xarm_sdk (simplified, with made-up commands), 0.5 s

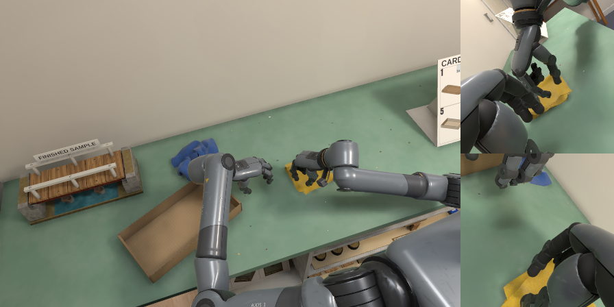R 517 47 46, 0 0 -100, 92 39 0, 11, tips 17 27 124, 25 65 125, 6 44 75, -13 40 67. L 530 201 94, 3 -26 -97, -8 96 -26, 50, tips 17 -13 124, 27 -80 125, 6 -80 124, -16 -80 121. Camera -50 464 1027, 60 -19 -77, -38 -92 -7
right.set_servo_cartesian([517.4, 46.9, 46.0, -180.0, 0.1, 113.2])
right.set_gripper_position(97)
right.move_thumb(17.1, 27.1, 123.9)
right.move_index(25.2, 65.4, 125.0)
right.move_middle(5.6, 43.7, 75.5)
right.move_ring(-13.1, 40.0, 66.9)
left.set_servo_cartesian([530.2, 200.7, 94.1, -164.9, 0.2, -175.0])
left.set_gripper_position(446)
left.move_thumb(16.8, -13.0, 123.5)
left.move_index(26.5, -79.8, 125.0)
left.move_middle(5.6, -79.9, 124.2)
left.move_ring(-15.5, -79.8, 120.9)

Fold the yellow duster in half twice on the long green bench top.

right.set_servo_cartesian([509.2, 52.0, 36.7, -180.0, -0.1, 104.3])
right.set_gripper_position(93)
right.move_thumb(17.0, 27.7, 123.4)
right.move_index(25.3, 65.2, 125.1)
right.move_middle(5.6, 43.6, 75.1)
right.move_ring(-13.0, 40.6, 67.0)
left.move_thumb(16.7, -13.0, 123.5)
left.move_index(26.6, -79.7, 125.1)
left.move_ring(-15.5, -80.0, 120.9)
